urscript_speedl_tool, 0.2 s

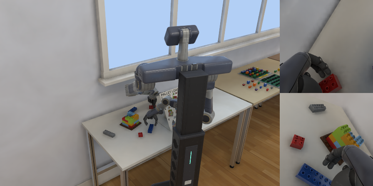R 75 1084 1594, 0 100 0, -98 0 22, 52, tips 15 13 124, 23 80 125, 7 80 126, -10 41 66, -22 39 60. L 115 1114 1922, 1 100 0, 1 0 -100, 41, tips 15 -19 124, 23 -74 125, 6 -75 125, -10 -40 66, -22 -39 60. Base. Camera 1917, 0 46 89, 100 1 0

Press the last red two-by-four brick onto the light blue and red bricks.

speedl(in_tool([0.000, 0.000, 0.000, 0.00, 0.00, 0.00]), a=5) # right
rq_move(117) # right
set_thumb([0.000, 0.000, 0.000]) # right
set_index([0.000, 0.000, 0.000]) # right
set_middle([0.000, 0.000, 0.000]) # right
set_ring([0.000, 0.000, 0.000]) # right
set_little([0.000, 0.000, 0.000]) # right
speedl(in_tool([-0.001, -0.002, 0.006, 0.00, 0.00, 0.00]), a=5) # left
rq_move(166) # left
set_thumb([0.000, -0.011, 0.000]) # left
set_index([0.000, 0.012, 0.000]) # left
set_middle([0.000, 0.010, 0.000]) # left
set_ring([0.000, 0.000, 0.000]) # left
set_little([0.000, 0.000, 0.000]) # left
set_base([0.000, 0.000, 0.00])
